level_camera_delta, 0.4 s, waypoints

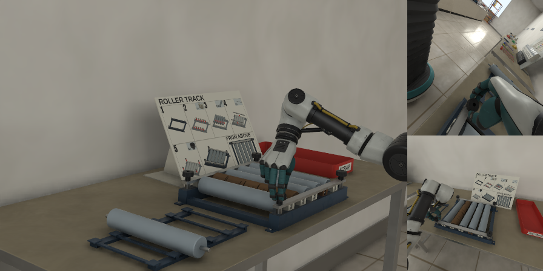R 218 440 1512, 0 100 0, -46 -1 -89, 24, tips 11 27 124, 24 65 125, 7 66 126, -10 43 56, -22 42 51. Base. Camera 532, 1 19 98, 100 -5 0

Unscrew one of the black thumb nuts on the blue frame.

R500501501500541499527t502487500i499516499m501515499r500498504l500500503 B500500500
